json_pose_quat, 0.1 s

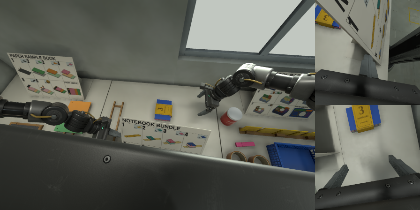R 500 -181 161, -1 35 -94, 100 3 0, 110. L 262 235 155, 2 -64 -77, -100 -3 0, 0. Base. Head 9 62. Camera 114 10 824, 46 7 -88, 15 -99 0
{"right": {"position": [0.500, -0.181, 0.161], "rotation": [0.128, -0.684, -0.707, -0.125], "gripper": 0.110}, "left": {"position": [0.262, 0.235, 0.155], "rotation": [0.236, 0.676, -0.653, 0.246], "gripper": 0.000}, "base": [0.000, 0.000, 0.000], "head": [0.149, 1.081]}

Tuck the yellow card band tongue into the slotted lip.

{"left": {"position": [0.262, 0.240, 0.155], "rotation": [0.236, 0.676, -0.654, 0.245], "gripper": 0.004}}
